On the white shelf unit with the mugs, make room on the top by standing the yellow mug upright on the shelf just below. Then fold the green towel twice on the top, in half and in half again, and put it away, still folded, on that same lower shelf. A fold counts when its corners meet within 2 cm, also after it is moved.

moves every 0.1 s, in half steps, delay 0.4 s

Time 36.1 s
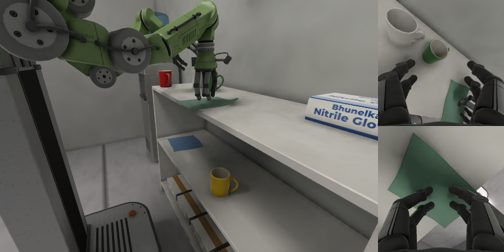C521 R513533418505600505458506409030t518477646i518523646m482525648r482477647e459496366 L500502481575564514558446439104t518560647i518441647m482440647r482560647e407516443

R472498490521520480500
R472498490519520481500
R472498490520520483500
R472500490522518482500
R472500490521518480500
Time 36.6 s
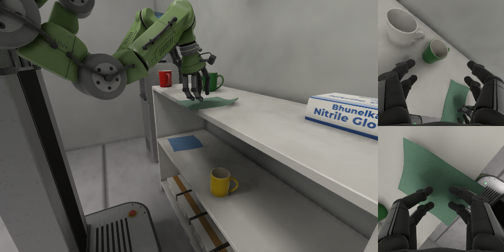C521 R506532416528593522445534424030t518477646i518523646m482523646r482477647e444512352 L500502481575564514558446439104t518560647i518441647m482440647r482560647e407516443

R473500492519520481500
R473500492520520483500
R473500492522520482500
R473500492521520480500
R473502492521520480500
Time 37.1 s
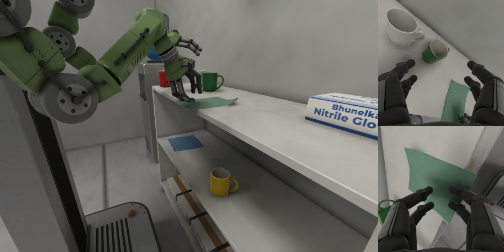C521 R500532414549581532441558443030t518477646i518523646m482523646r482477647e434519337 L500502480575564514558446439104t518560647i518441647m482440647r482560647e407516443

R476504493522520482500
R478510493520518483500
R484530495512512489500
R492548498504504495500
R507542505
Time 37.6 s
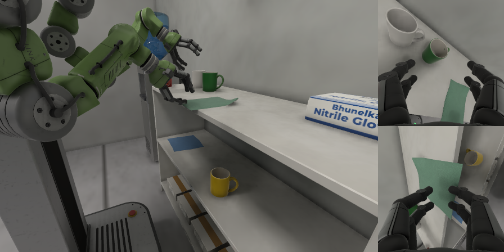C521 R494532412567565535445576465030t518477646i518523647m482523646r482477647e433520323 L500502480575564514558446439104t518560647i518441647m482440647r482560647e407516443

R522526511
R527512513
R524504512
R515500508
hold
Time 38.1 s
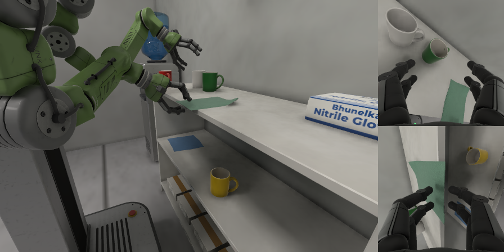C521 R494541413574557535449582475030t518477646i518523647m482523646r482477647e436521316 L500502480575564514558446439104t518560647i518441647m482440647r482560647e407516443

hold
hold
hold
R497494499t500502500i500497500m500498500r500503500
R496490497t500505500i500495500m500495500r500505500
R495490498r500505500
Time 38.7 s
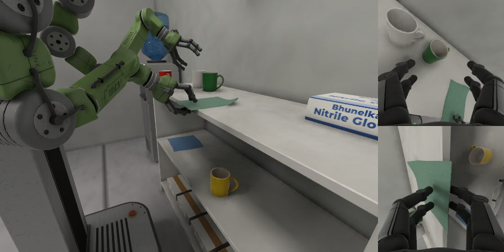C521 R497541414574558535448582475030t518477646i518523647m482523646r482477647e434522319 L500502480575564514558446439104t518560647i518441647m482440647r482560647e407516443

R495492498t500505500i500495500m500495500r500505500
R496494497t500505500i500495500m500495500r500505500
R496496497t500505500i500495500m500495500r500505500
Rt500505500i500495500m500495500r500505500
R497498499t500505500i500495500m500495500r500505500
R497496499t500505500i500495500m500495500r500505500
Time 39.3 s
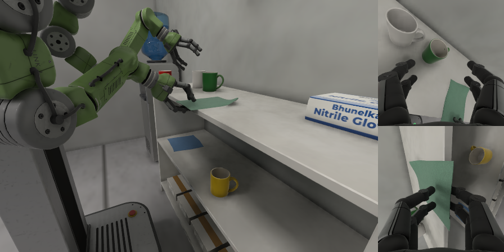C521 R496539414574558535448582475019t518483646i518518647m482518646r482482647e434522319 L500502480575564514558446439104t518560647i518441647m482440647r482560647e407516443

R500496500t500505500i500495500m500495500r500505500
R501496502t500505500i500495500m500495500r500505500
R501492502t500505500i500495500m500495500r500505500
R504482503498500505500t500506499i500499499m500494499r500506499
R509470504494500514500t500507499m500493499r500508499
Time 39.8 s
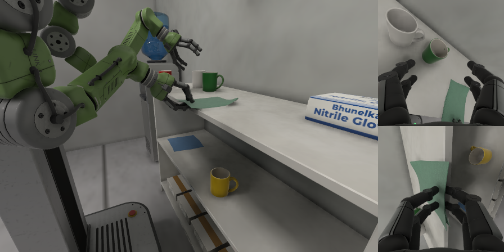C521 R496539414574558535448582474004t518491646i518510647m482511647r482489647e435522319 L500502480575564514558446439104t518560647i518441647m482440647r482560647e407516443

R514456506489502522500t500502499m500493499r500508499
R518450509485502528500t500502499i500497499m500497499r500505498
R519456510485500531500t500507497i500489496m500489495r500512494
R520466512485498531500t500512495i500483494m500483492r500518491
R524472512485500531500t500514493i500479490m500479489r500522488
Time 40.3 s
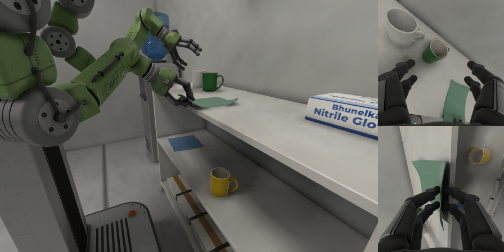C521 R498534414569564533442577472002t518495648i518512648m482509648r482491649e434522327 L500502480575564514558446439104t518560647i518441647m482440647r482560647e407516443

R526474511485500531500
R527476513485500531500r500521489
R528480515485500531500i500480491m500480490
R529484516486500530500
R531488515486500530500
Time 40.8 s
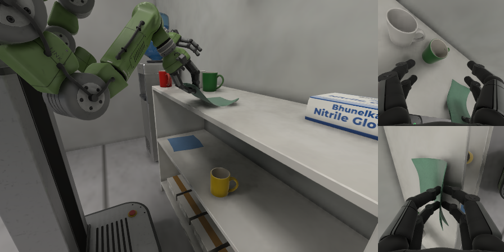C521 R503525417550583524425556464000t518495647i518511647m482508648r482492648e440517347 L500502480575564514558446439104t518560647i518441647m482440647r482560647e407516443

R533492516485500531500
R536496517485500531500
R539502518486500530500
R544510520485500528500
R547522520485500528500
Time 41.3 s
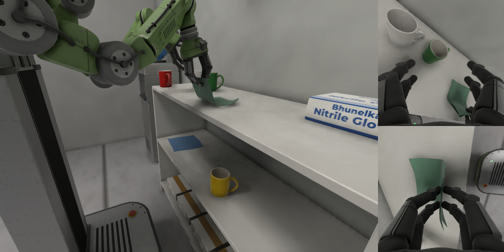C521 R511520421521597510412523458000t518495647i518511647m482508647r482492648e457497367 L500502481575564514558446439104t518560647i518441647m482440647r482560647e407516443

R547534520485500528500e572454550 Le500502500
R539538518490500523500
R527534513493500517500
R514522504
hold
